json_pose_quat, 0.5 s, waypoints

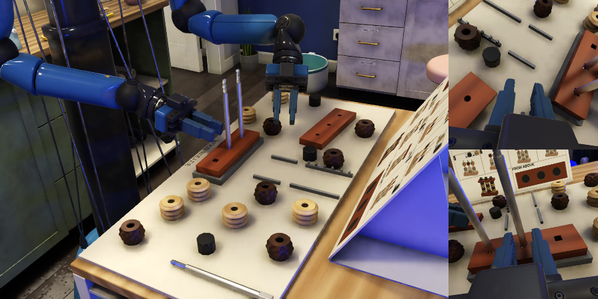R 452 -23 75, 95 25 -20, 25 -97 -2, 24. L 528 125 72, 43 -61 -66, -79 -61 5, 24. Base. Camera 1149 -620 559, -64 58 -50, 70 71 -7
{"right": {"position": [0.452, -0.023, 0.075], "rotation": [0.088, -0.771, -0.090, -0.625], "gripper": 0.024}, "left": {"position": [0.528, 0.125, 0.072], "rotation": [0.202, 0.822, -0.393, 0.359], "gripper": 0.024}, "base": [0.000, 0.000, 0.000]}

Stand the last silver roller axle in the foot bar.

{"right": {"position": [0.463, -0.063, 0.106], "rotation": [0.136, -0.775, 0.064, -0.614], "gripper": 0.028}}
